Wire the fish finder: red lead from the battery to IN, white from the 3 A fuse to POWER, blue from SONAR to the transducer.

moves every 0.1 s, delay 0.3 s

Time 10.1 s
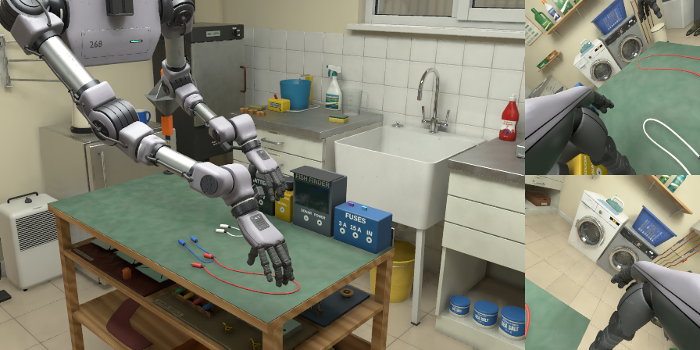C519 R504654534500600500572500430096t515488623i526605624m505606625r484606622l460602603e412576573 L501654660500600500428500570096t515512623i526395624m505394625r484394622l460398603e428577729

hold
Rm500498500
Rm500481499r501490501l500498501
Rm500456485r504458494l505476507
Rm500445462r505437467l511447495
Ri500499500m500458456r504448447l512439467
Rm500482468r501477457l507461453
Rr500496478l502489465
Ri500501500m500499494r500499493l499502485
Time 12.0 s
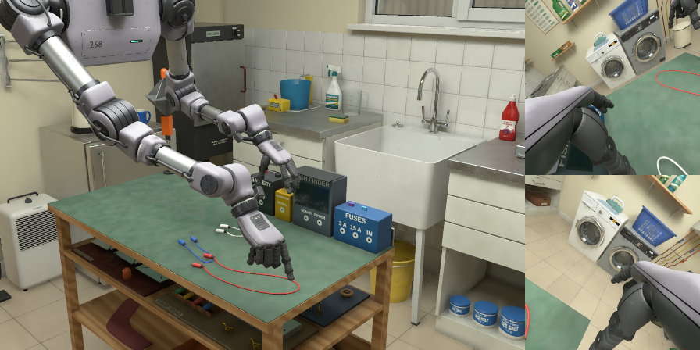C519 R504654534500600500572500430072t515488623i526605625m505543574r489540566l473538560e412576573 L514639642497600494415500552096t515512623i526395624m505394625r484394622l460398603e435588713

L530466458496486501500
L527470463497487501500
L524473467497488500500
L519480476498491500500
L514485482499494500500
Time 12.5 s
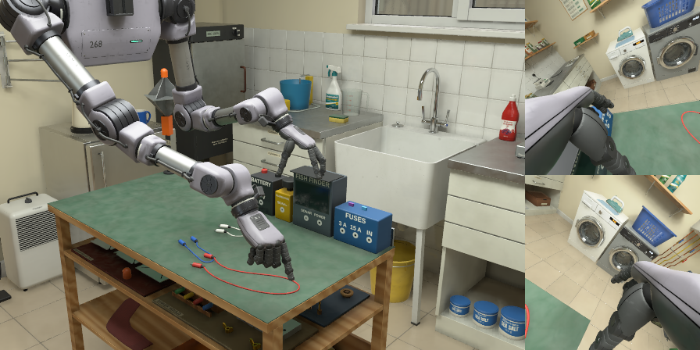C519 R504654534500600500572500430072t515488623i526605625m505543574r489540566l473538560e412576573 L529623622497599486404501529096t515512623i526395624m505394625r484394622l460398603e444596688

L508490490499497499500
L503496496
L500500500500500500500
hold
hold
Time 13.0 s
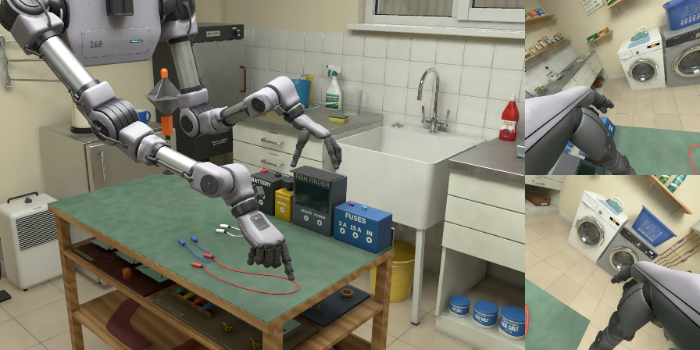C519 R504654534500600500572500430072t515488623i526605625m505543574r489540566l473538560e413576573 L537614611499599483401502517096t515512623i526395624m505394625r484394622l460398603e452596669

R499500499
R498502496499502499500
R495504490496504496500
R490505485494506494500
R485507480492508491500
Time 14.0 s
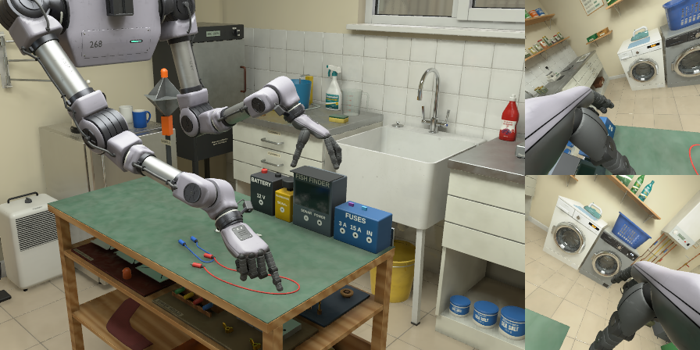C519 R497657522515598485559478423072t515488623i526605625m505543574r489540566l473538560e405582576 L537614611499599483402502517096t515512623i526395624m505394625r484394622l460398603e452596669

R461492493488497480500
R457490504490492480500
R456489515492487483500e449514527
R453489527496482487500e446510529
R451491537500479491500e445504528
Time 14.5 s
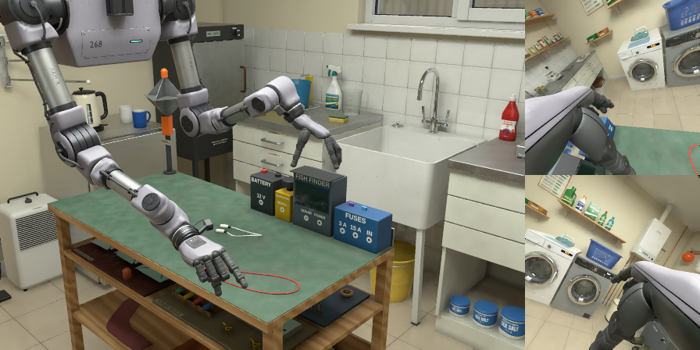C519 R480654514546581463544443430072t515488623i526605625m505543574r489540566l473538560e385593585 L537614611499599483402502517096t515512623i526395624m505394625r484394622l460398603e452596669

R450493545505478496500
R445497551509477502500
R442500553512477508500
R441502551514480512500
R440502548515484516500
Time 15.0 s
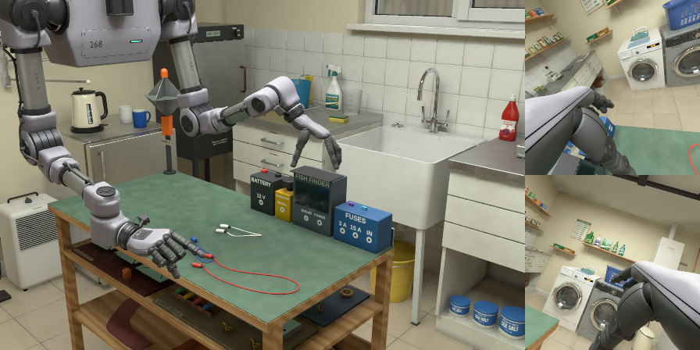C519 R451649536569572490558437449072t515488623i526605625m505543574r489540566l473538560e350597604 L537614611499599483402502517096t515512623i526395624m505394625r484394622l460398603e452596669

R439501544515487519500
R441499537514491520500
R445497531512494520500
R450495526511497519500
R458494519509499517500
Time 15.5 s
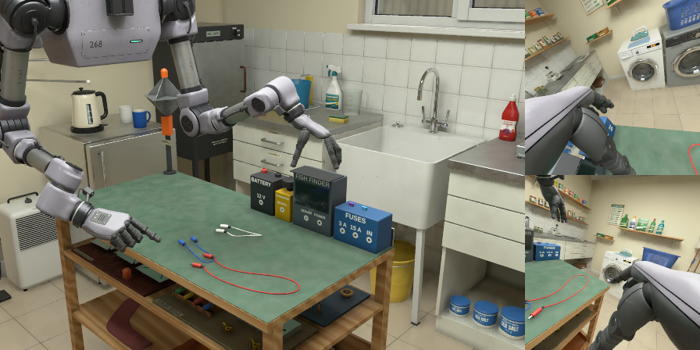C519 R420650561546585525584468456072t515488623i526605625m505543574r489540566l473538560e329590614 L537614611499599483402502517096t515512623i526395624m505394625r484394622l460398603e452596669

R465493514506500515500
R474494510504500512500
R483496506503500508500
R492498503
hold
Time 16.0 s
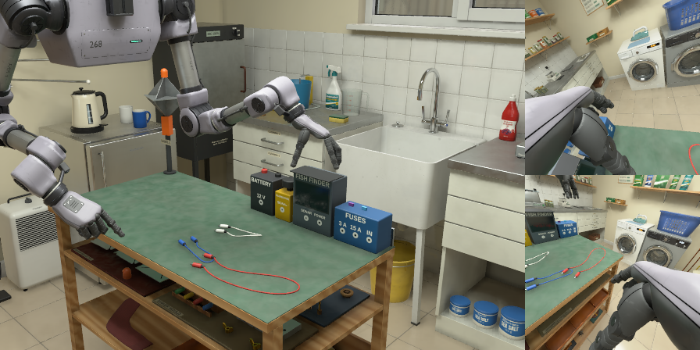C519 R396647573517590541590503456072t515488623i526605625m505543574r489540566l473538560e314580620 L537614611499599483402502517096t515512623i526395624m505394625r484394622l460398603e452596669

hold
hold
hold
B500500502
B501500507
B502499515
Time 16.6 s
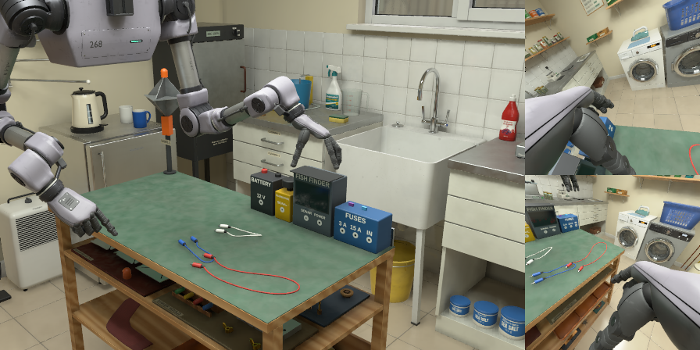C519 R392647575512590542590508456072t515488623i526605625m505543574r489540566l473538560e312579621 L537614611499599483402502517096t515512623i526395624m505394625r484394622l460398603e452596669

B503498523
B503498532
B504498540
R500500500 B505498547
B506498553
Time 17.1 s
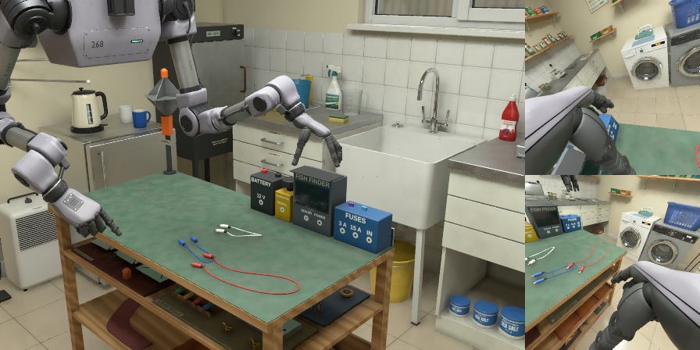C519 R396647574510590543592508461072t515488623i526605625m505543574r489540566l473538560e314579614 L539614618500599483401502512096t515512623i526395624m505394625r484394622l460398603e450596672

B507497560
B507497565
B508496571
B508496573
B508496576
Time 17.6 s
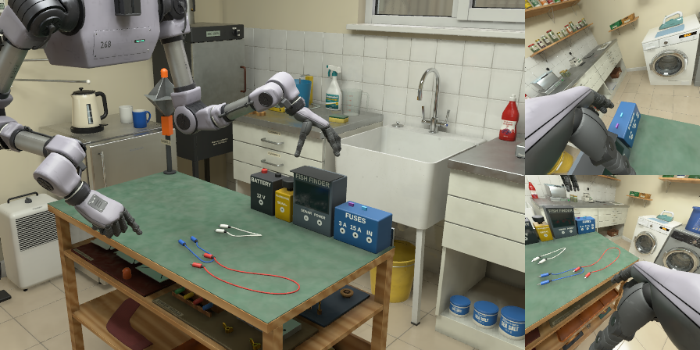C519 R409647573502590544597508478072t515488623i526605625m505543574r489540566l473538560e320579600 L542614642503598483400502494096t515512623i526395624m505394625r484394622l460398603e445596679

B509497580
B509497582
B509496582
B509496580
B509496579
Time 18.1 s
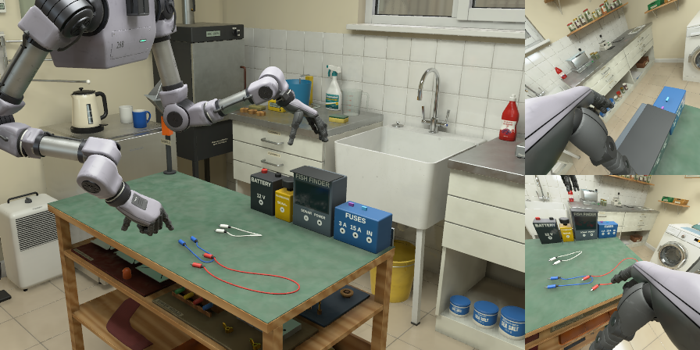C519 R429647577490590543599508506072t515488623i526605625m505543574r489540566l473538560e336579577 L537614680508598484406502466096t515512623i526395624m505394625r484394622l460398603e434596688

B509496578
B508496574
B508497570
B508497567
B507497562
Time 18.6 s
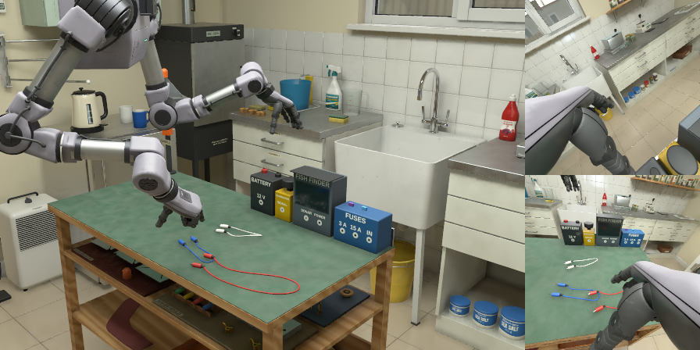C519 R451647588476590537592508539072t515488623i526605625m505543574r489540566l473538560e366579556 L518614722512598488422502437096t515512623i526395624m505394625r484394622l460398603e417596695

B506497555
B505498549
B504498540
B503498534
B503498525
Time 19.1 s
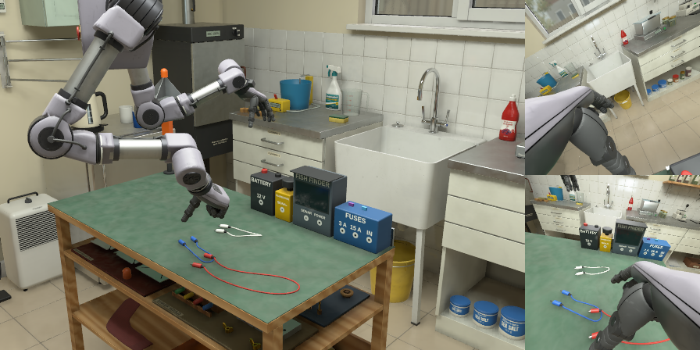C519 R463647600468590530580508559072t515488623i526605625m505543574r489540566l473538560e387579549 L497614746515598491439502421096t515512623i526395624m505394625r484394622l460398603e406596696

B502499517
B501500509
hold
hold
hold
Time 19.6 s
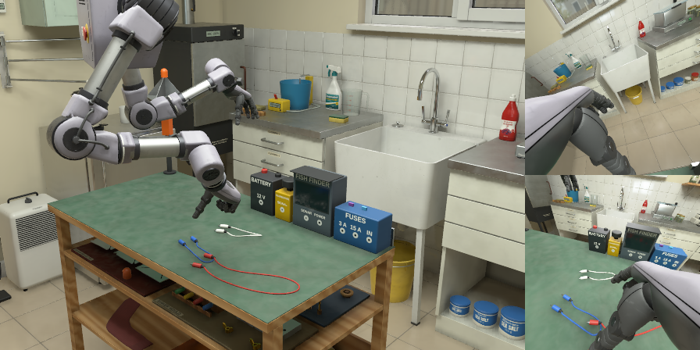C519 R467647606465590527573508567072t515488623i526605625m505543574r489540566l473538560e395579548 L486614754516598493448502415096t515512623i526395624m505394625r484394622l460398603e401596696

R500502500 L500502500
R500508500e500508500 L500508500e500508500
R500516500e500517500 L500516500e500517500
R500523500e500522500 L500523500e499522500
R500526500e501522502 L500526500e498521499
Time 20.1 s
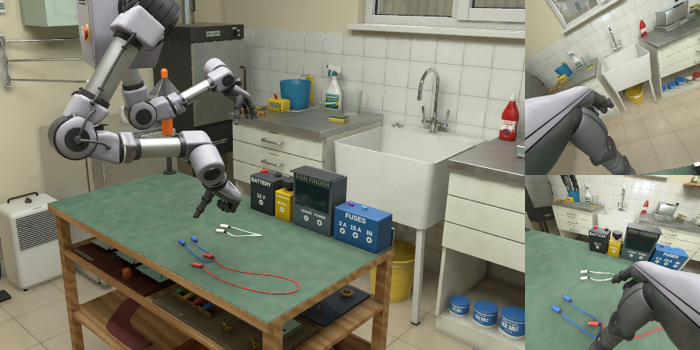C519 R467647606465590527573508567072t515488623i526605625m505543574r489540566l473538560e395579548 L486615754516599493448502415096t515512623i526395624m505394625r484394622l460398603e401596696

R500524500e501521501 L500524500e498520499
R500520500e500520500 L500520500e499520500
R500520500e500521500 L500520500e500521500
R500520500e500521500 L500520500e500521500
R500520500e500520500 L500520500e500521500
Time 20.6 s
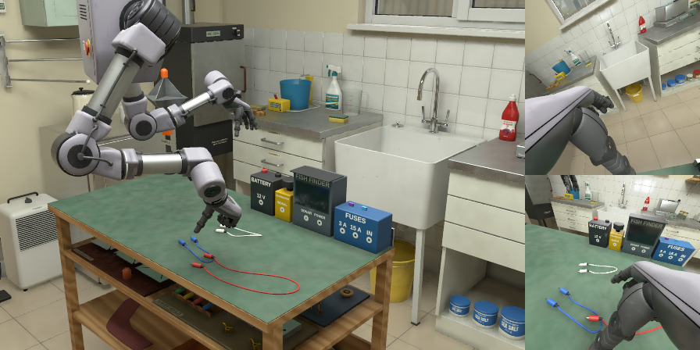C519 R467659606465590527573508567072t515488623i526605625m505543574r489540566l473538560e395589548 L486627754516599493448502415096t515512623i526395624m505394625r484394622l460398603e401607696

R500519500e500520500 L500519500e500520500
R500516500e499519499 L500516500e501520501
R500510500e499515498 L500510500e502516502
hold
R500500500
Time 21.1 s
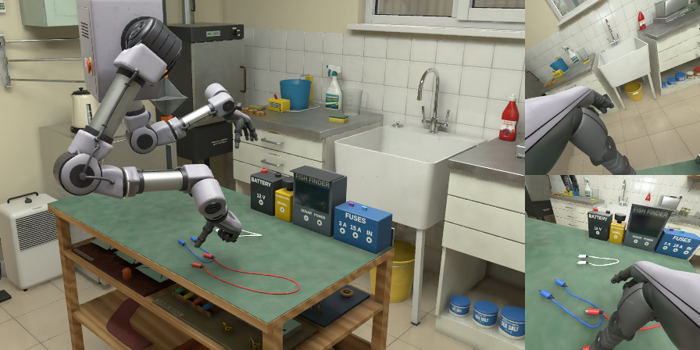C519 R467670606465590527573508567072t515488623i526605625m505543574r489540566l473538560e395601548 L486638754516599493448502415096t515512623i526395624m505394625r484394622l460398603e401618696

hold
hold
hold
R499503502t500503501i500497501
R497505505t500507501i499493501
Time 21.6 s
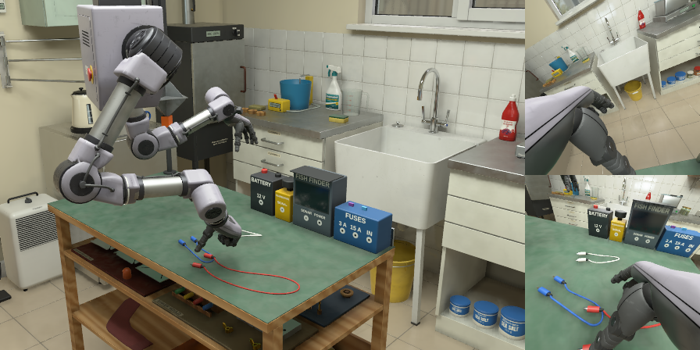C519 R467672606465590527573508567072t515488623i526605625m505543574r489540566l473538560e395604548 L486640754516599493448502415096t515512623i526395624m505394625r484394622l460398603e401622696

R496506506500499500500t500510501i499490501
R496506506t500511500i499490500
R497506505t500510499i499490498
R498506505500499500500t500510493i499490493
R498506505t500510489i499490489
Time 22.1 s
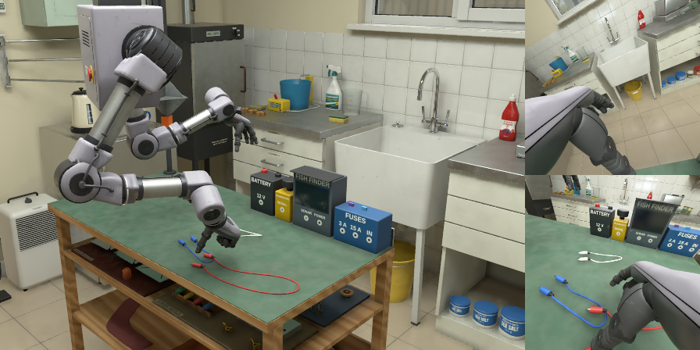C519 R466674608465590527573508568056t515498624i525594626m505543574r489540566l473538560e393605552 L486640754516599493448502415096t515512623i526395624m505394625r484394622l460398603e401622696

R497505505t500510485i499491486
R496506505t500510490i499491491
R497506505500499500500t500511495i499490495
R497506504t500511499i499490499
R497508504t500503499i500497499
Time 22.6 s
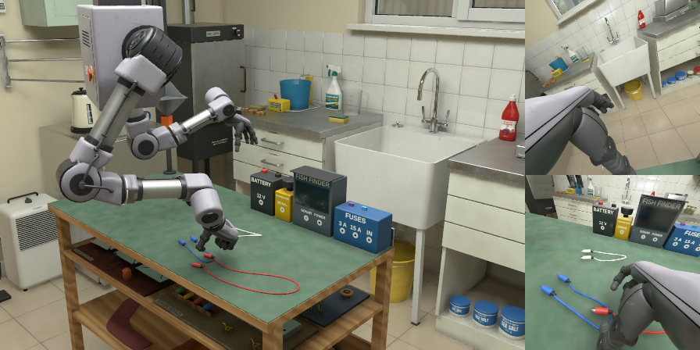C519 R464678611465590526572508569031t515515610i524577611m505543574r489540566l473538560e392607558 L486640754515599493448502415096t515512623i526395624m505394625r484394622l460398603e401622696

R497512502t501506498i500495498m500500498r500500498l500500498
R499516501t500499500i500498500m500500501r500500499l500500499
R500516500t500501500i500497500m500500501r500499500l500500501
R501513500t500501501i500499501m500500501r500500501l500500501
R500509501t500502499i500497499
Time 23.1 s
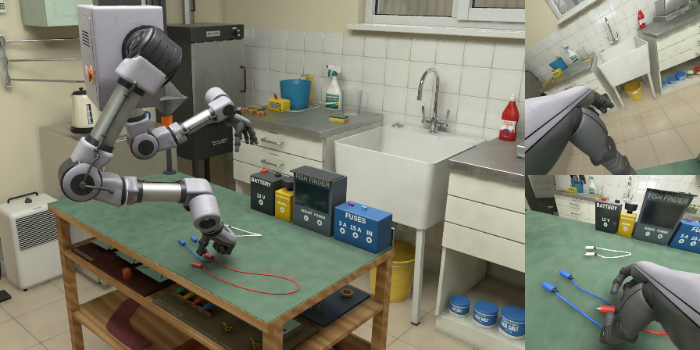C519 R463682613464590526572508569016t516525608i523568609m505544573r489540565l473538559e392607561 L486640754515599493448502415096t515512623i526395624m505394625r484394622l460398603e401622696

R499505501t500507498i499492497m500500497r500501498l500500498
R499503500t500501500i500500501m500500499r500500501l500500499
Ri500503501m500500501r500500501l500500501
Rl500500501
Rt499499501i500499501m500500501
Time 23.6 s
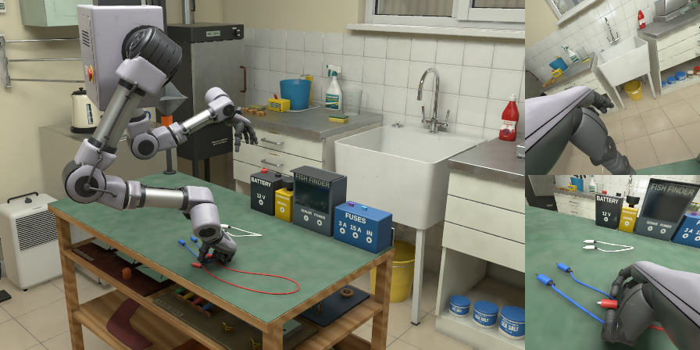C519 R463688613464590526572508569010t516528607i522562608m505543573r489540565l473538558e394609562 L486640754515599493448502415096t515512623i526395624m505394625r484394622l460398603e401622696

Rt499503501i499496501
Rt499505501
Ri499495500
Ri499495500
Ri499495500
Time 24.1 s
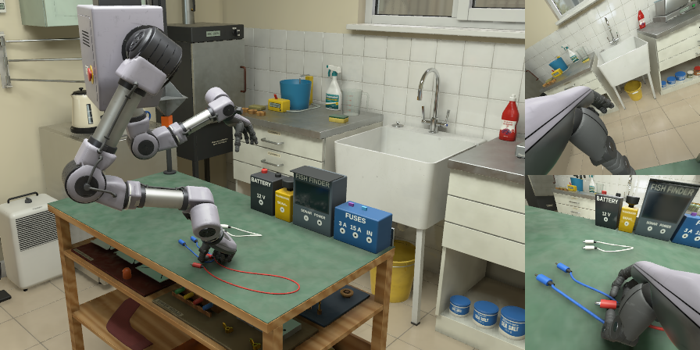C519 R463688613465590526572508569010t516528608i522563610m505543574r489540566l473538560e394609562 L486640754516599493448502415096t515512623i526395624m505394625r484394622l460398603e401622696

Rt499502500i499495500
Rt499497500i499495500
Ri499494500
Rt500504498i500496497m500500499r500500499
Rt501511496i500492494m500500497r500500497l500500498
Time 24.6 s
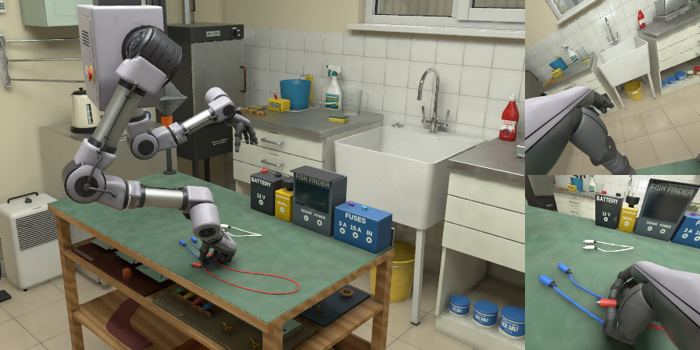C519 R463688613465590526572508569004t516531608i522557610m505543574r489540566l473538560e394609561 L486640754516599493448502415096t515512623i526395624m505394625r484394622l460398603e401622696

Rt501517494i499488491
Rm500500497r500500497l500500497
Rm500500497r500500497
Ri499488493m500500497r500500497l500500498
Rm500500497r500500497l500500498
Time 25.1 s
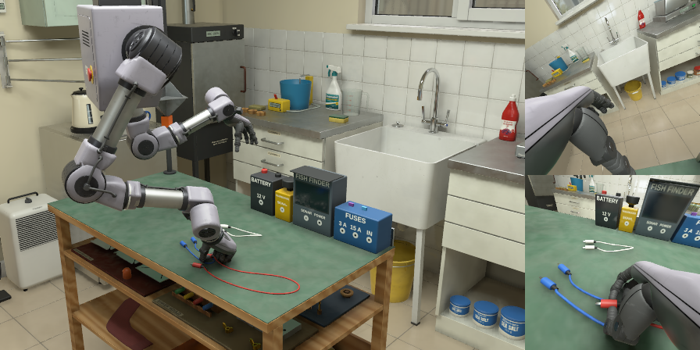C519 R463688613465590526572508569001t515533607i522554609m505544572r489540564l473538558e394609562 L486640754516599493448502415096t515512623i526395624m505394625r484394622l460398603e401622696

Rm500500497r500500497l500500498
hold
Ri499487492m500500497r500501497l500501498
hold
hold
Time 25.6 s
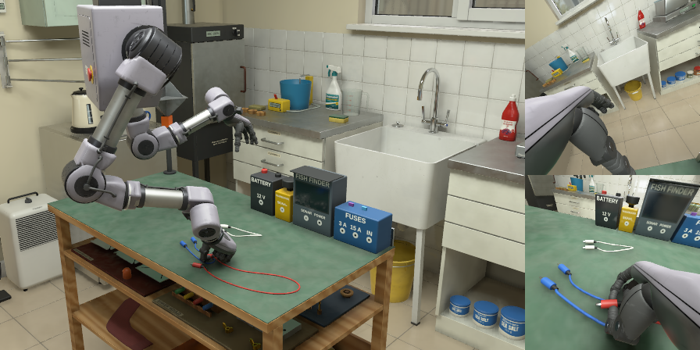C519 R463688613465590526572508569000t514534607i522554609m505544567r489540559l473538555e394609562 L486640754516599493448502415096t515512623i526395624m505394625r484394622l460398603e401622696

Rm500501498r500501499l500501498
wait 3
R500493500499501501500
R501485500499503501500
R502481500500504501500t503509497i499490494r500501499l500501499
R503479500500505502500t503506499i500494497m500501499
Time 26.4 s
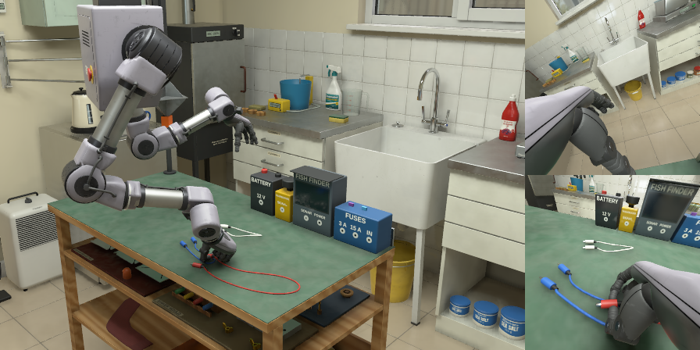C519 R463688613465590526572508569001t514534607i522554609m505545563r488542556l472539551e394609562 L486640754516599493448502415096t515512623i526395624m505394625r484394622l460398603e401622696

R504482500500504501500
R502488500500503501500
hold
R500499500
hold
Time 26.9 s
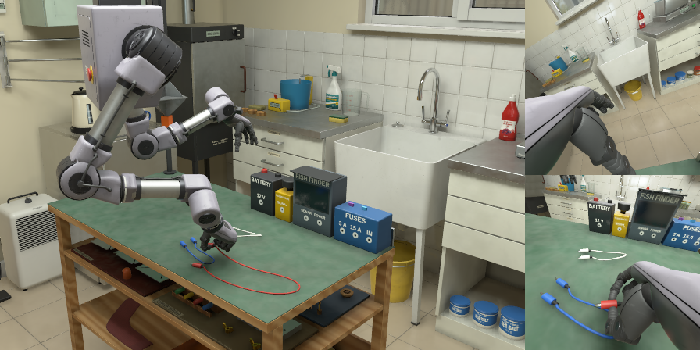C519 R464677613465589528577510563002t514533608i522554610m505546562r488543555l472540550e390606562 L486640754516599493448502415096t515512623i526395624m505394625r484394622l460398603e401622696

hold
R509494498500504502500
R519487497501509505500
R529480497502514508500
R535475497502518510500
R542471496503521511500t502508497i499493496
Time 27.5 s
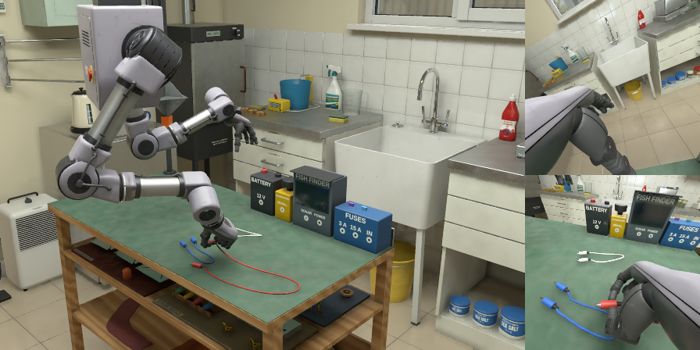C519 R465676613464589529579512561002t514533608i522554610m505546562r488543555l472540550e391607561 L486640754515599493448502415096t515512623i526395624m505394625r484394622l460398603e401622696

R547470494504523511500t502509496i499491495
R547473496505524510500t502510495i499490494
R546477499505524510500t503511495i499489493
R546487499503525508500t503513494i499488492
R550495496500526507500t504514494i499487491
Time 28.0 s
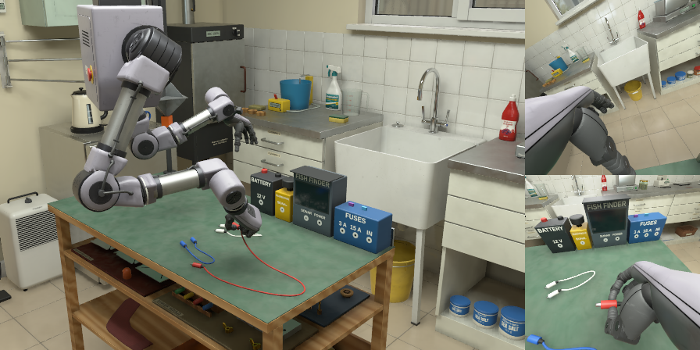C519 R486662611462580547591525532002t514533608i522554610m505546562r488543555l472540550e406611549 L486640754516599493448502415096t515512623i526395624m505394625r484394622l460398603e401622696

R551499496499526507500
R550500497499525507500
R552500497499526507500
R551502497499526507500
R552507497498526508500
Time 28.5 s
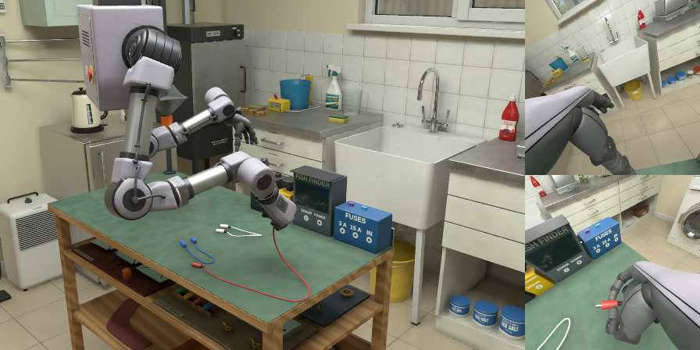C519 R516655610479572566590541485001t513534608i521554610m505546562r488543555l472540550e429618552 L486640754516599493448502415096t515512623i526395624m505394625r484394622l460398603e401622696

R551514498497524508500
R551524499495522509500
R549531499493520511500
R546533501493518511500
R540532502494515510500
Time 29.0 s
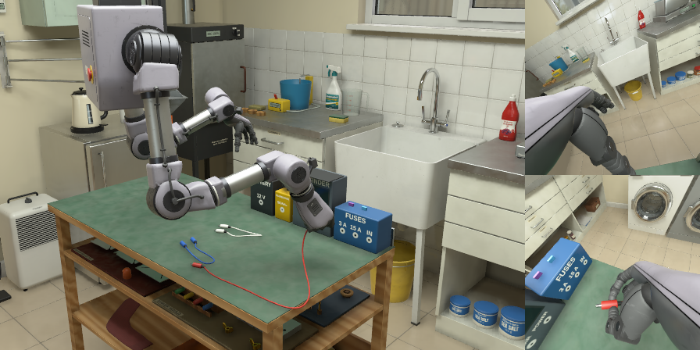C519 R542657608499571570570551449001t513534608i521554610m505546562r488543555l472540550e446621564 L486640754516599493448502415096t515512623i526395624m505394625r484394622l460398603e401622696

R528529506495510509500
R516523509495506507500
R509518509496503505500
R504511506498501503500
R502506502
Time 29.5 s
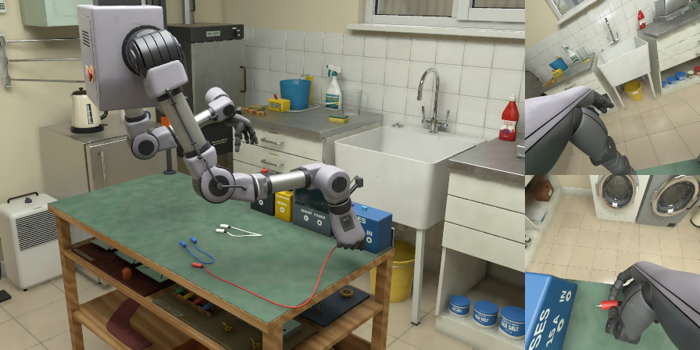C519 R565673608504578563541556428001t513534608i521554610m505546562r488543555l472540550e472617582 L486640754516599493448502415096t515512623i526395624m505394625r484394622l460398603e401622696

R501503501t504511495i499489493
R500502501499500500500t504507497i500492495
Rt504506498i500494497
hold
hold
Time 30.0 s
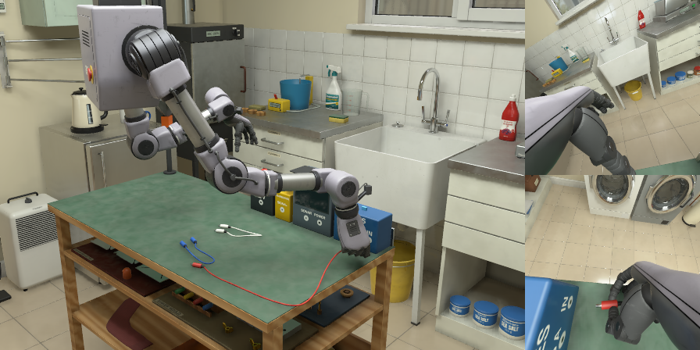C519 R568679610501580560536556425001t513534608i521554610m505546562r488543555l472540550e478613588 L486640754516599493448502415096t515512623i526395624m505394625r484394622l460398603e401622696

R504501504499503501500t502508497i499492495
R508502509498505502500t502509496i499491494
R513501514498506502500
R513501513498506502500
R511500511498504502500
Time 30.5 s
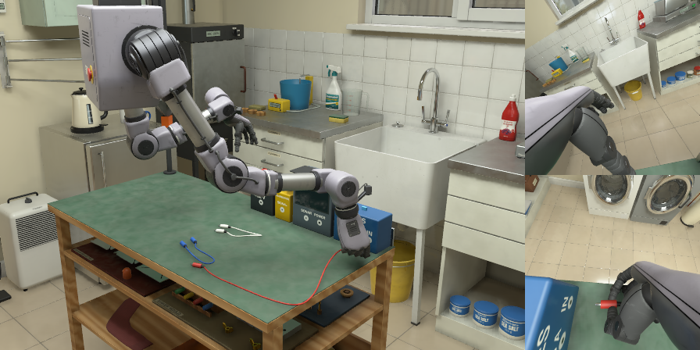C519 R569680611502581559534555424002t514533608i522555610m505546562r488543555l472540550e479613589 L486640754515599493448502415096t515512623i526395624m505394625r484394622l460398603e401622696

R507500507
R505500504
R503500503
R502499502
R501498501
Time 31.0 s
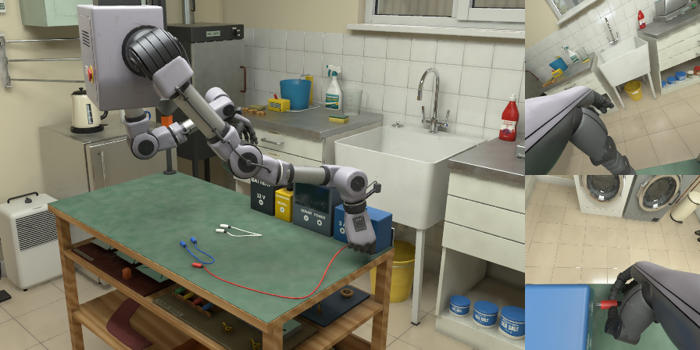C519 R575680617503583556526553420002t514534608i522554610m505546562r488543555l472540550e488605598 L486640754516599493448502415096t515512623i526395624m505394625r484394622l460398603e401622696

R501496501t503510496i499490494
R500495500t504512495i499488493
R500498501t504514494i499487492
R501502501t504513494
R501502502500501500500t503508497i499492495
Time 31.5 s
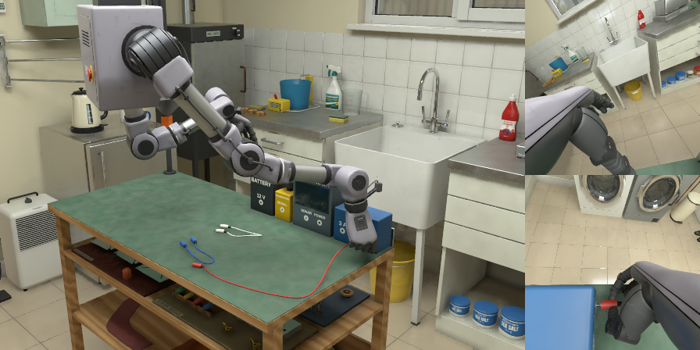C519 R576679617503583556526553419001t513534608i522554610m505546562r488543555l472540550e488605598 L486640754515599493448502415096t515512623i526395624m505394625r484394622l460398603e401622696

R501500503499503501500t504508497
R501499504498504501500t504509496i499491494
R502498504498503501500t504511495i499489493
R502499504499502501500t505513495i499487492
Rt505514494i499486491
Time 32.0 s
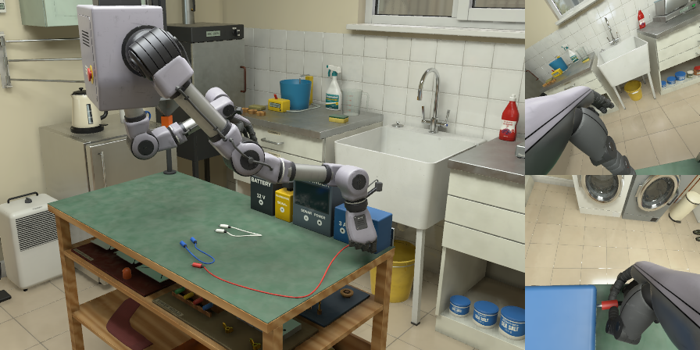C519 R576679618504583555524553419001t513534608i522554610m505546562r488543555l472540550e489605599 L486640754515599493448502415096t515512623i526395624m505394625r484394622l460398603e401622696

Rt506515493i499484489
Rt506517492i499483488
R502499502
R503498504
R504498505
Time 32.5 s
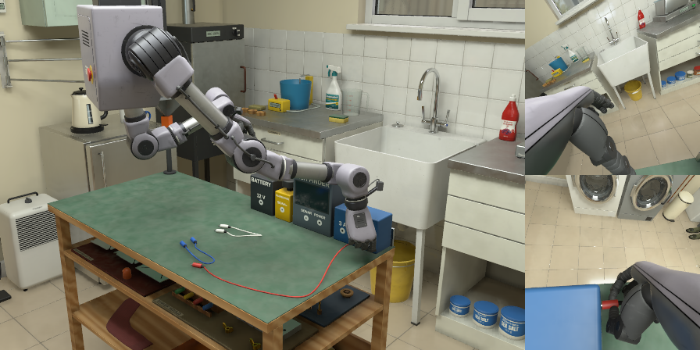C519 R576679618505584554521552417000t512535607i522554610m505546562r488543555l472540550e490603600 L486640754515599493448502415096t515512623i526395624m505394625r484394622l460398603e401622696

R505498507
R505498508
R506498509
R507497510
R508496510
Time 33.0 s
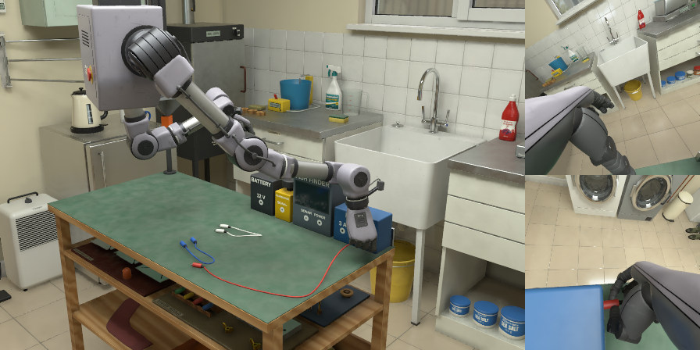C519 R577679619505584553520552417000t512536607i522555610m505546562r488543555l472540550e491602601 L486640754515599493448502415096t515512623i526395624m505394625r484394622l460398603e401622696

R507496509
hold
R506496508
R504497505
R501499501
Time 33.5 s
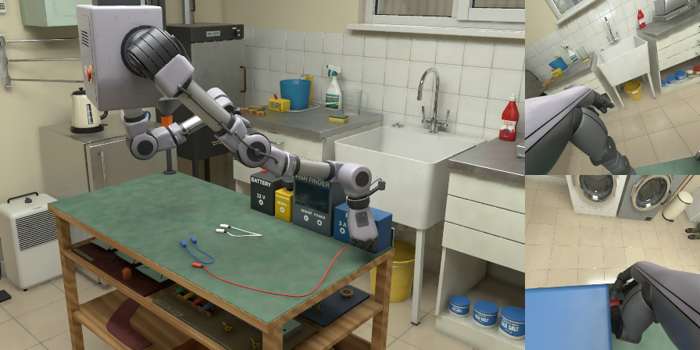C519 R577679620504585553520551417000t511536607i522555610m505546562r488543555l472540550e493600602 L486640754515599493448502415096t515512623i526395624m505394625r484394622l460398603e401622696

R499499499
R498500498
R498500498
Rt507514493i499484489
Rt507512495i499486491
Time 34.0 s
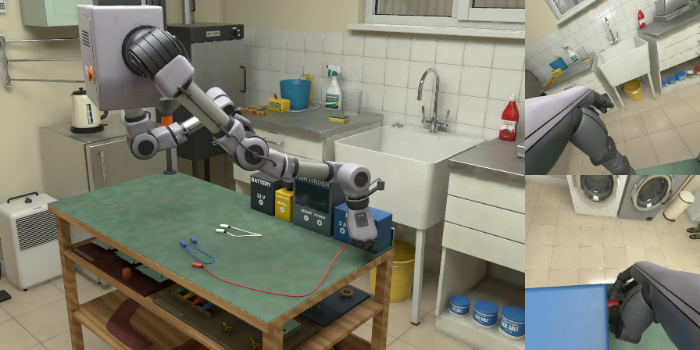C519 R577679620505584554521552417000t512536607i522555610m505546562r488543555l472540550e491602601 L486640755516599493448502415096t515512623i526395624m505394625r484394622l460398603e401622696

Rt507514493i499484489
Rt505511495i499487492
Rt501504498i499495497
R500500499t499500500i500501500
hold
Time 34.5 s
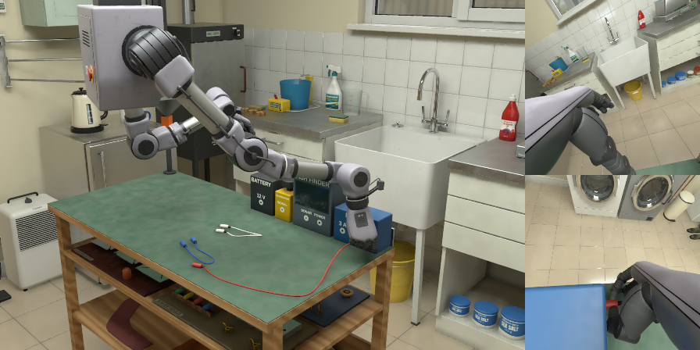C519 R577679619505584554521552417000t513535608i522554610m505546562r488543555l472540550e491603601 L486640755516599493448502415096t515512623i526395624m505394625r484394622l460398603e401622696

R500500499t500500499
R500497497t501500499i500501499
R500493495t501497499i500503499
R498488492500498500500t502493500i501509499m500499503r500499503l500499503
R494483488499496499500t502491502i501510500m500499506r500497506l501498505
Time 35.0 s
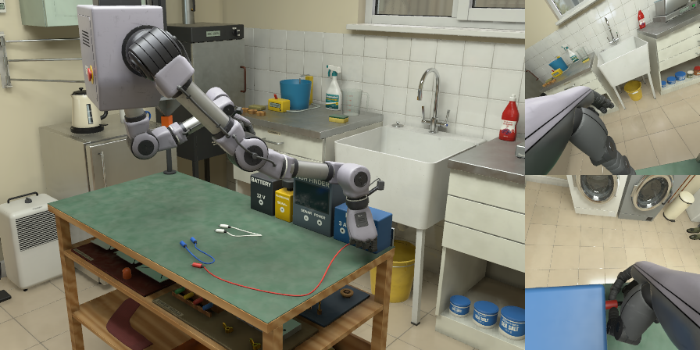C519 R577679619505584554521552417003t512533608i522556611m505546562r488543555l472540550e491602601 L486640754516599493448502415096t515512623i526395624m505394625r484394622l460398603e401622696

R484478482497492497500t502495501i501507500r500498507l501498506
R473477478496487495500t501499500m500500506r500498506l500499505
R458485478496483494500m500500505r500500505l500499504
R446494481496481494500t501501500m500499505
R441500485496481493500m500499504r500500502l500500502
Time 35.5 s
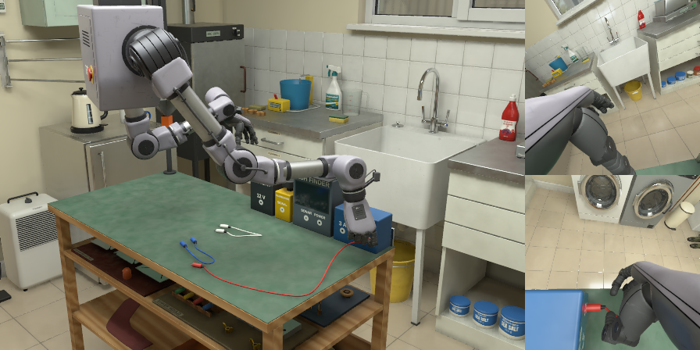C519 R570669611503586551533547418015t515525608i523567610m505544568r489540562l473538556e479612592 L486640754516599493448502415096t515512623i526395624m505394625r484394622l460398603e401622696

R440500486497481492500
R438501485498481492500
R439503485498481493500
R437504486499481493500
R437503487500481492500
